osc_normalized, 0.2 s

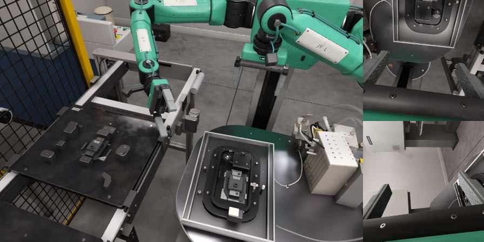R 725 -322 1178, 78 60 -17, -1 -27 -96, 110. L 569 -101 1242, 0 0 -100, 0 -100 0, 110. Camera 1196 -117 1681, -67 -23 -70, -32 95 -1

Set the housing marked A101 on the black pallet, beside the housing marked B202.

[-0.069, 0.035, -0.171, -0.366, -0.095, 0.262, -1.00, 0.000, 0.000, 0.000, 0.000, 0.000, 0.000, -1.00]
